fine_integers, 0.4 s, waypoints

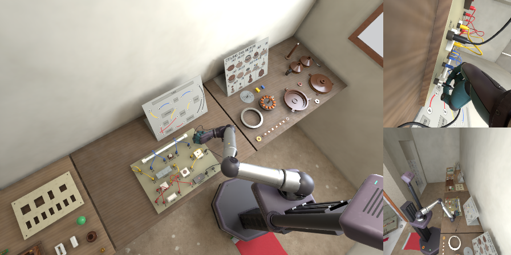R 551 359 54, 70 60 -39, -64 77 2, 1, tips 19 35 106, 19 55 108, 7 45 62, -10 43 55, -22 42 50. Base. Camera 116 640 1323, 35 -21 -91, -32 -94 9
55082,35899,5413,-6750,18879,4715,51,1900,3463,10616,1877,5490,10785,679,4536,6225,-979,4346,5542,-2176,4182,5023,0,0,0

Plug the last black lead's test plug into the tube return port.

55091,35930,5297,-6946,19439,4546,0,1977,4265,10264,1967,4891,10468,677,4495,6318,-999,4329,5509,-2191,4176,5056,21,-62,0
